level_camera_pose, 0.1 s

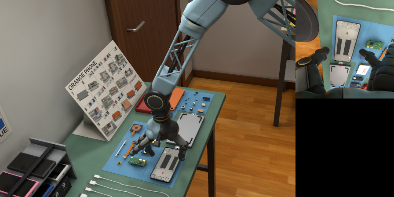R -46 965 961, 0 100 0, -96 0 29, 93, tips 0 -60 176, 30 125 157, 0 57 178, -30 124 158. Camera 1034, -7 59 81, 99 12 0
R489741490500600500404500529093t500500500i500500500m500500500r500500500

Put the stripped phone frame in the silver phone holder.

R488745490500600500404500529093i500500499r500501499
